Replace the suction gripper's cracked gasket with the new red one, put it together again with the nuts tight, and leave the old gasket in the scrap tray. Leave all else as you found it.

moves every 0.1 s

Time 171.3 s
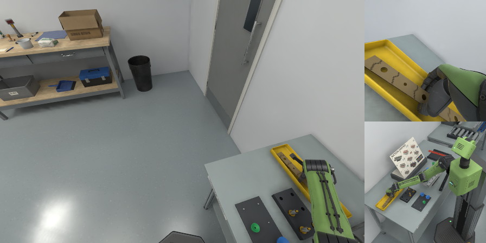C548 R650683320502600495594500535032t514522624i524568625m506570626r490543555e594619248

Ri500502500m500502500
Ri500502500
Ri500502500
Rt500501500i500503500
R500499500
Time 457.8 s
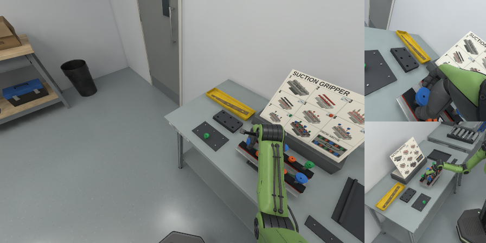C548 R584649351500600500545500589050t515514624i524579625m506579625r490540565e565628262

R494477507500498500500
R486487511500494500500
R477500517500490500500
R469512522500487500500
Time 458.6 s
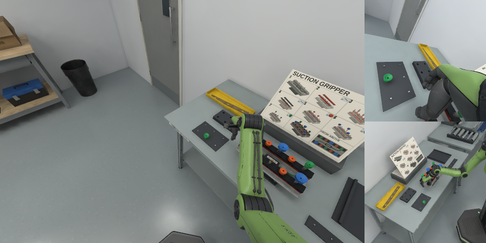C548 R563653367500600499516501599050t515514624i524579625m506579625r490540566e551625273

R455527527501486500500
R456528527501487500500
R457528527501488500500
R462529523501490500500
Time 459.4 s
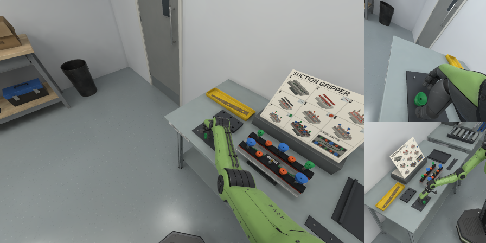C548 R537677383500600499490501600050t515514624i524579625m506579625r490540566e540613288

R500511500
hold
R500500500500500500500
hold
hold
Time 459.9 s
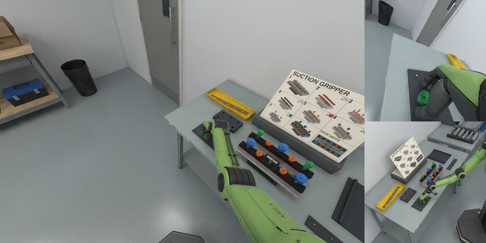C548 R537680383500600500491500600050t515514624i524579625m506579625r490540566e541613288

R500499497
R499499495
hold
hold
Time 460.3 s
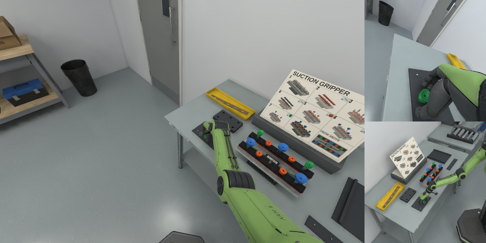C548 R537680382500600500491500600050t515514624i524579625m506579625r490540566e540615287

R500500500
hold
Rt500504500i500496500m501496500
Rt500505500i500495500m501495500
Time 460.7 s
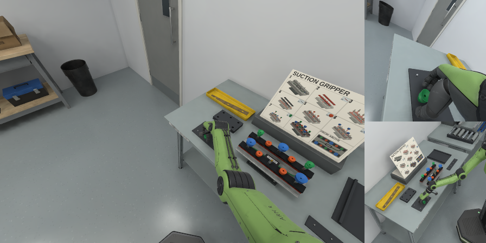C548 R537680382500600500491500600047t515516624i524577625m506577625r490540566e540615286

Rt500505500i500495500m500495500
Rt500504500i500495500m500495500
Rt500504500i500495500m500495500
Rt500504500i500495500m500495500
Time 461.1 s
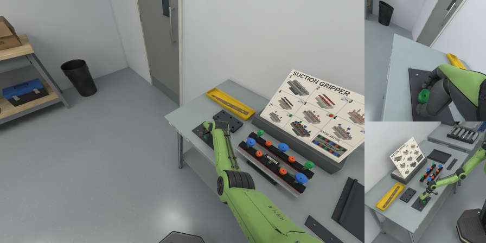C548 R537680382500600500491500600035t515521624i524571625m507571625r490540566e540615286

Rt500504500i500495500m500495500
Rt500504500i500495500m500495500
Rt500504500i500495500m500494500
Rt500504500i500495500m500494500
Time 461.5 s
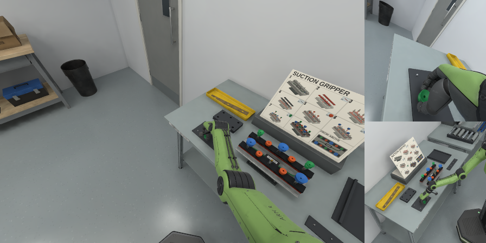C548 R537680382500600500491500600025t516525624i524565626m506565626r490540566e540615286

Rt500505500i500495500m500499500
Rt499500500i500494500
Rt500504499i500498499m500496498
Rt500509498i499497499m500493498r500500498
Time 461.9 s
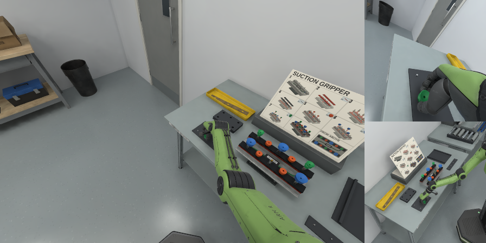C548 R537679382500600500491500600022t515526625i524562626m507564625r490540566e540615286

Rt501512497i499497498m499493498r500500497
Ri499496498
Rt501511497i499495498m500493497r500500497
Ri499494499r500500497
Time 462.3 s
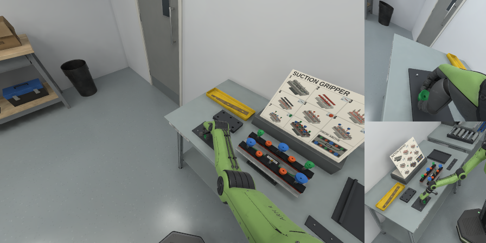C548 R537680382500600500491500600019t515528624i523562625m506563625r490540562e540615286

hold
R500499500t501510498r500500497
R500492499m499493498
R502484498t501510498r500501497
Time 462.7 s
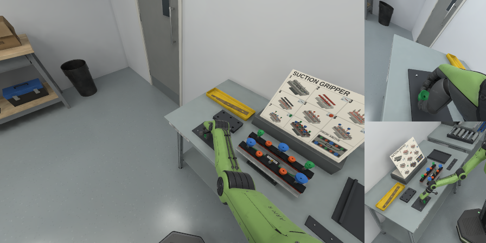C548 R537678381500600500491500600018t515529624i523561625m506562625r490540559e540615286

R508476494500501500500
R516470489500503500500
R525466483500506500500t501512497i499495498r500501499
R531464479500508500500t501513497i499494498
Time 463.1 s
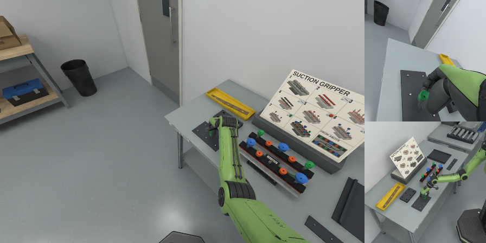C548 R545665376500600501497499600017t515529624i523561625m506561625r490542557e541620280

R534463477499509500500t501513496m500493497r500501499
R534462476499510500500t501514496i499493498m500492497r500501499
R535463476499511500500
R536466475499513500500
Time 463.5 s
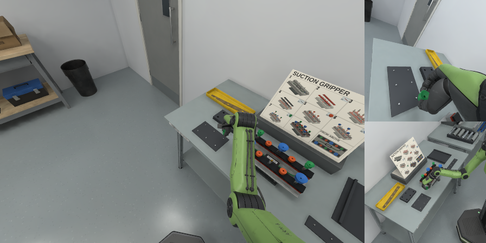C548 R558650366500600500511500599016t516529624i523561625m506561625r490543556e547625274

R538472473500514500500
R540479470500516500500
R541488467499517500500
R541494466499518500500
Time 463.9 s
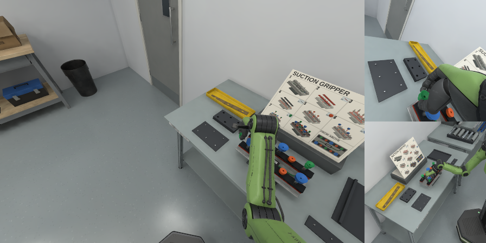C548 R574642353500600500533500594016t516529624i523561625m506561625r490543556e557627267

R540499467499519500500
R539500468500519500500
R537500469500519500500
R535500469499519500500
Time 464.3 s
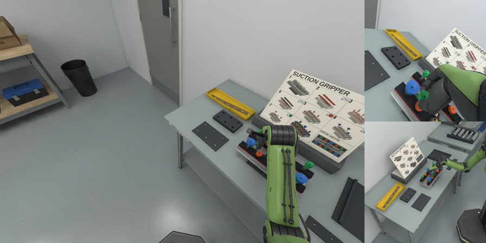C548 R589642340500600501558500582016t516529624i523560625m506561625r490543556e569629256

R533500471499518500500
R530500474500517500500
R525499479500515500500
R519499485499511500500
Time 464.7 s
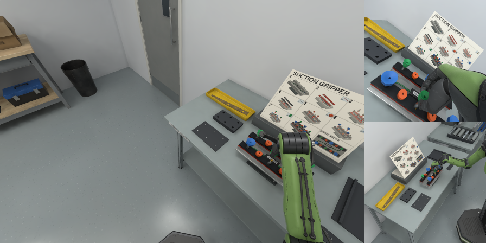C548 R600642331500600501575500566016t516529624i523560625m506561625r490543556e579628248

R510500492499506500500
R504500497
hold
hold
hold
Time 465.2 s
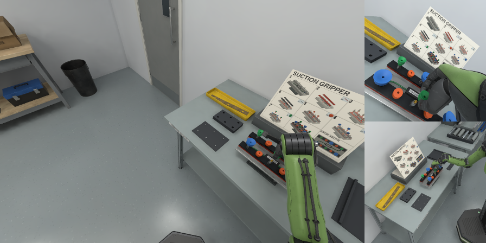C548 R602642329500600500577500564016t516529624i523560625m506561625r490543556e582627247

R500503501
R501508502500499500500
R500511501500498500500
R500512500
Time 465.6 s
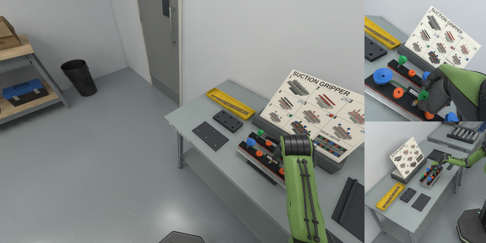C548 R602645330500600500576500565016t516529624i523561625m506561626r490543556e581627246

R500510500
R500508500501499500500
R499507500
R499507500500499500500
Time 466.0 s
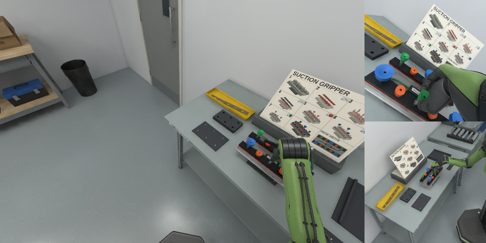C548 R602648330500600500575500566018t516528624i523561625m506562626r490543556e580628244

R500505500
R500502500
hold
hold
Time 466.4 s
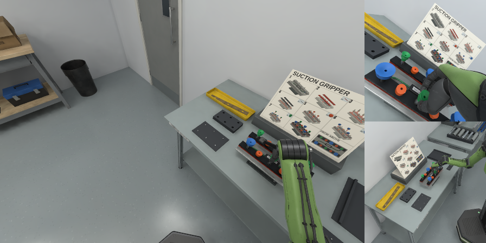C548 R602650330500600500575500566020t516527624i524561625m506563626r490543556e580628244

R500503500500499500500t500520494i499491497m499489496
R500506500t502531489i498486495m499484493r500500501
R500508500500499500500t503536485i497483493m499481491
R500508500500499500500i497483493
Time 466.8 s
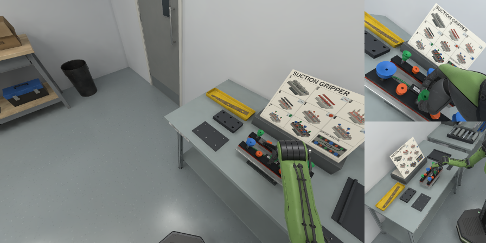C548 R603651330500600501574500567018t515528624i524561625m506563626r490543557e580629244

R500510499i497483493r500500499
R500511499499499500500m500480490
R501512500
R501512500
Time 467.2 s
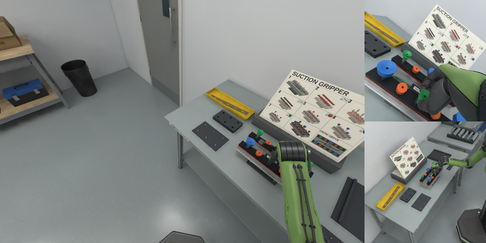C548 R603652331501600501573499568018t515528624i525560625m509563626r490543556e580629244

R500512500499500501500
hold
R500508499
R500505499499501501500
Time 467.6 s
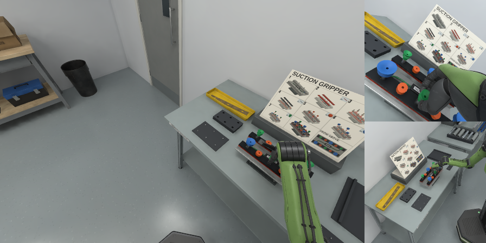C548 R603652330501600501573499568019t515528624i525560625m509563626r490543556e580629244

R500501500
R500499500499501501500
R499498500
hold
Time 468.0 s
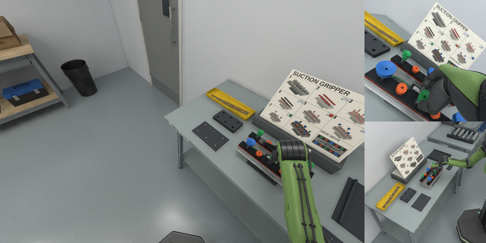C548 R602651330500600500574500567019t515528624i525560625m510563626r490543556e580629243

Rt504533487i496485495m496482492
Rt505536485i496484494m496480491
R499499500t503528490i497487495m497485493
Rt501509498i499495498m500494498
Rt500499500i500500499m501500500
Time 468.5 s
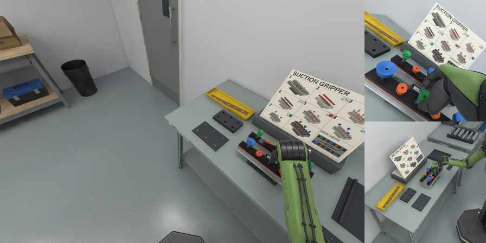C548 R602651330500600500574500567020t514527624i525561625m508564626r490543556e580629243

R500499500500500500500t500497500i500502500m501502500
Rt500497500i500503500m502503500
Rt500496500i500504500m501503499
Rt501490500i500513500m500512499r500498504
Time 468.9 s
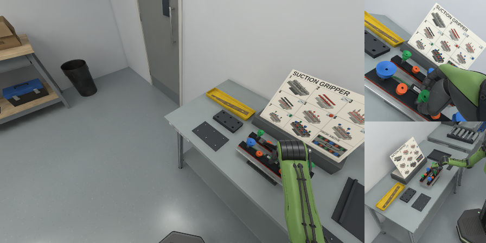C548 R602651330500600500574500567028t514523624i525565625m510568626r490543556e580629244

Rt501484500i499519500m498517499r500497506
Rt501489500r500498508
Rm498507500
Rr500500504
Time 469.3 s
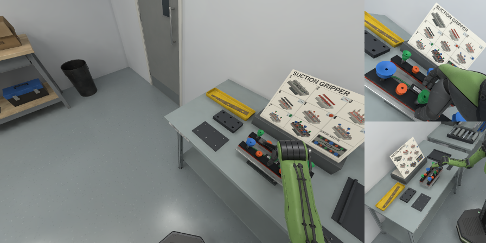C548 R602651330500600500574500567058t515510624i524583625m507584626r490540564e580629244

Rm499500500
R499498499
R499490499500501500500r500500501
R500481500500503500500
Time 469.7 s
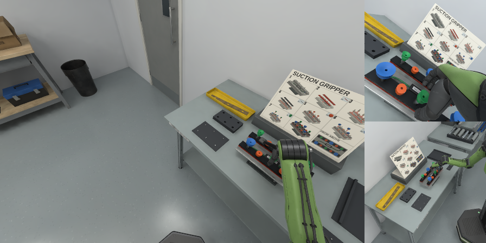C548 R602648329500600500575500566058t515510624i524583625m507583626r490540566e580628244

R499473500500504500500
R498471497500504500500
R494477491
R490486484
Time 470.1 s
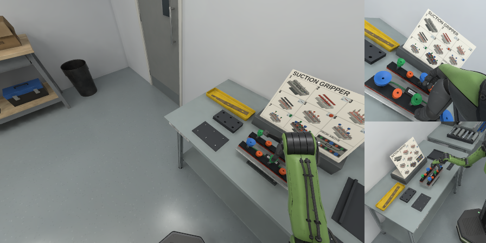C548 R601638327500600500578500563058t515510624i524583625m507583626r490540566e582627247

R484496475500499500500
R479502469500498500500
R477505466500496500500
R477506467499496500500
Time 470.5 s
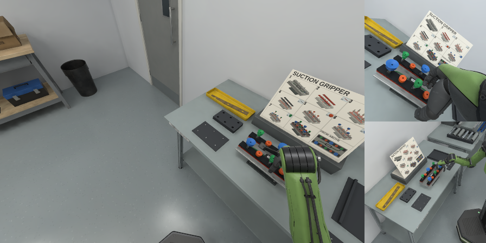C548 R593639314501600501575499566058t515510624i524583625m507583626r490540566e581629237

R480506471499496500500
R484504478499496501500
R490502488
hold
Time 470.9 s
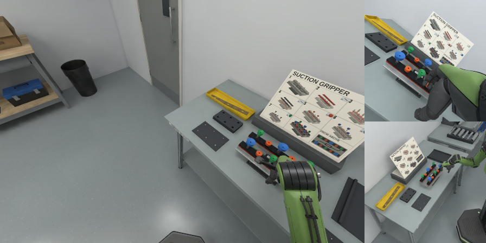C548 R587640307500600500573500569058t515510624i524583625m507583626r490540566e579631227

R499501501500500500500
hold
hold
hold
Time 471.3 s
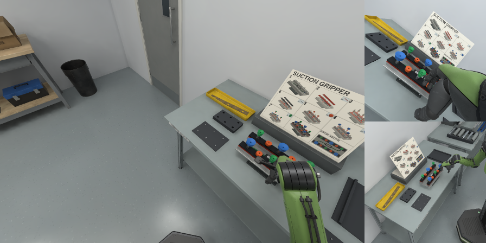C548 R587640307500600500573500569058t515510624i524583625m507583626r490540566e579631227

hold
hold
R500500500
hold
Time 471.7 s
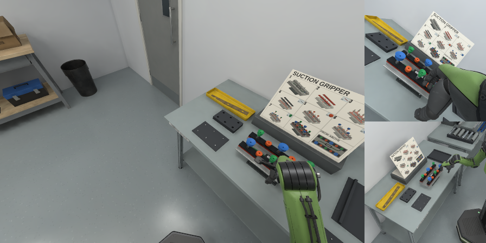C548 R587640307500600500573500569058t515510624i524583625m507583626r490540566e579631227

hold
hold
hold
hold
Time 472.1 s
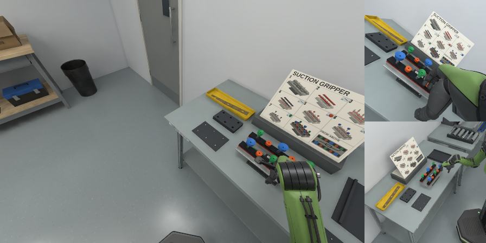C548 R587640307500600500573500569058t515510624i524583625m507583626r490540566e579631227

done
